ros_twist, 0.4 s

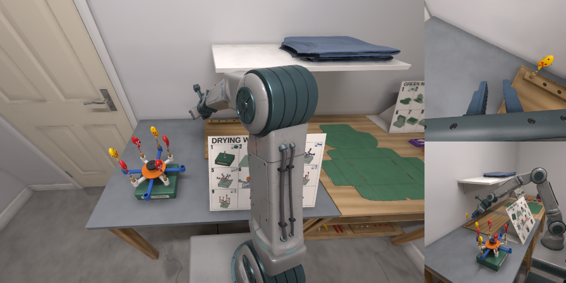R 669 187 178, 67 28 -68, 51 -84 16, 24. Base. Camera 5 146 615, 72 -4 -69, -5 -100 0

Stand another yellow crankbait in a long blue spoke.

twist: {linear: {x: 0.136, y: -0.148, z: -0.115}, angular: {x: 0.06, y: 0.05, z: 0.37}}
gripper: {position: 0.024}
cmd_vel: {linear: {x: 0.000, y: 0.000}, angular: {z: 0.000}}
